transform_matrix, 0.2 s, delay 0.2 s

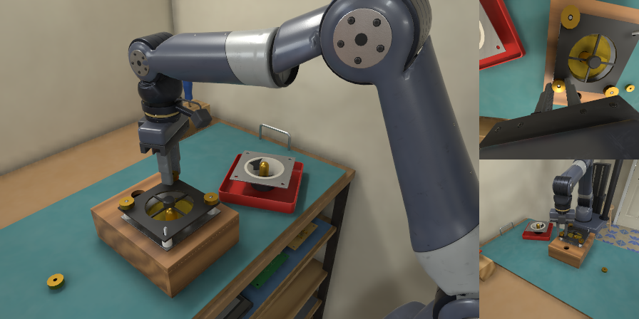R 571 134 126, -1 0 -100, -54 84 1, 25. Camera 67 421 511, 62 -58 -53, -68 -73 0
matrix: -0.842 -0.540 -0.010 0.571 -0.540 0.842 0.003 0.134 0.007 0.008 -1.000 0.126; gripper: 0.025

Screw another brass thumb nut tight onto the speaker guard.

matrix: -0.960 0.280 -0.008 0.571 0.280 0.960 0.004 0.131 0.008 0.002 -1.000 0.123; gripper: 0.000
